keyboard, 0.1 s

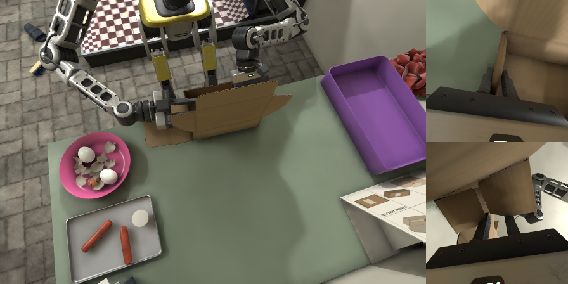R -32 623 351, 98 7 17, -16 -13 98, 30. L 161 657 387, 22 80 -56, -96 9 -26, 21. Base. Camera 1498, 4 94 35, 100 -4 0

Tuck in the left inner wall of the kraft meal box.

L> d1 w1 x21
